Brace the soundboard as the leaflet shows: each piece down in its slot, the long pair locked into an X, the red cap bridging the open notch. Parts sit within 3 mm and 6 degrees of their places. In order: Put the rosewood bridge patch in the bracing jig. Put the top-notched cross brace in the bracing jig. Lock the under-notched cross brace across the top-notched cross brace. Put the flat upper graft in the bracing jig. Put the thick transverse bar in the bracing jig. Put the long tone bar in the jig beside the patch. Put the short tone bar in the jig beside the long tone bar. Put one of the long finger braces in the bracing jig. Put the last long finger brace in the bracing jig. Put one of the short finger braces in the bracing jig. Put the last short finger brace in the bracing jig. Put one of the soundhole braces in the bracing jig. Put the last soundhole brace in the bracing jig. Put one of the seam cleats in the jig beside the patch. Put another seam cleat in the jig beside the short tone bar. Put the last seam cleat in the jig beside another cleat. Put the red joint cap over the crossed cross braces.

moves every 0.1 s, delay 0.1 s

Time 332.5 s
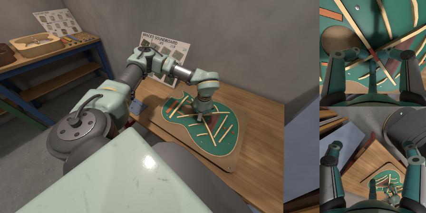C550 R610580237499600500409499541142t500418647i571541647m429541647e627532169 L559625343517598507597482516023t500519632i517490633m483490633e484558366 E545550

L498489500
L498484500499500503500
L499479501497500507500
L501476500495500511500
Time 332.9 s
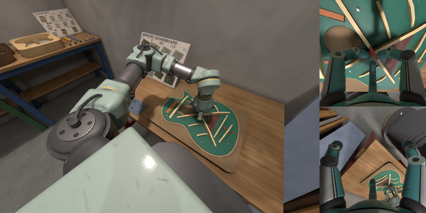C550 R610580237499600500409499541142t500418647i571541647m429541647e627532169 L559622343516598507597483516023t500519632i517490633m483490633e484556366 E545550

L501474499494500514500
L500478499495500512500
L499486499497500508500
hold
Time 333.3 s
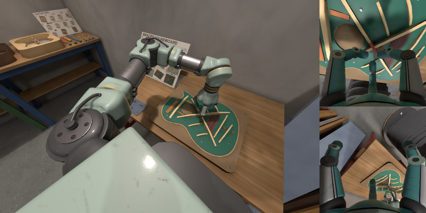C550 R610580237500600500409499541142t500418647i571541647m429541647e627532169 L559615343503600501599497516023t500519632i517490633m483490633e490549365 E545550

L498497499
hold
hold
L494490499t500504500i503498500m496498500
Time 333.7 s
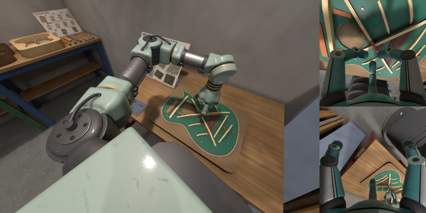C550 R610580237500600500409499541142t500418647i571541647m429541647e627532169 L559613343500600500599500516023t500519632i517490633m483490633e492548364 E545550

L488480498t500512500i511494500m489494500
L480468498t500515505i517490509m482490509
L475461497t500521513i519489513m481489513
L476461497t500524512i522487511m478487511
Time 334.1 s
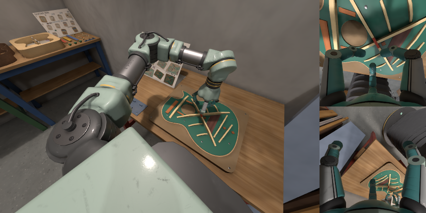C550 R610580237499600500409499541142t500418647i571541647m429541647e627532169 L556608343500600500599500516044t500530634i526485635m474485635e489545365 E545550

L479466497t500525508i522487506m478487506
L486478498t500517502i516491502m484491502
hold
Lt500505500
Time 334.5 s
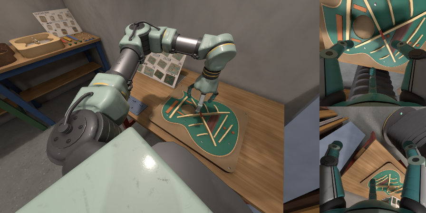C550 R610580237500600501409499541142t500418647i571541647m429541647e627532169 L550597342500600500599500516103t500559647i552470647m448470647e483538365 E545550

Lt500503500
hold
hold
hold
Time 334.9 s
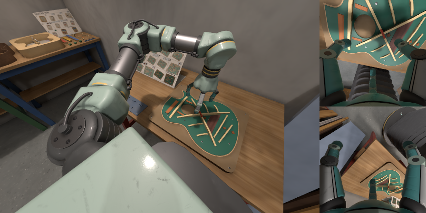C550 R610580237499600500409499541142t500418647i571541647m429541647e627532169 L549596342500600500599500516111t500563647i554469647m445469647e482537365 E545550

hold
hold
hold
hold
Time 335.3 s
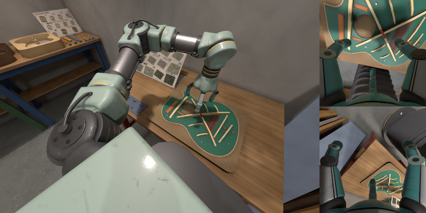C550 R610580237500600500409499541142t500418647i571541647m429541647e627532169 L549596342500600500599500516111t500563647i555468647m445469647e482537365 E545550

hold
hold
hold
hold
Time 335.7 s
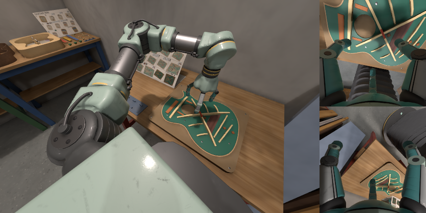C550 R610580237499600500409499541142t500418647i571541647m429541647e627532169 L549596342500600500599500516111t500564647i555468647m445469647e482537365 E545550

done
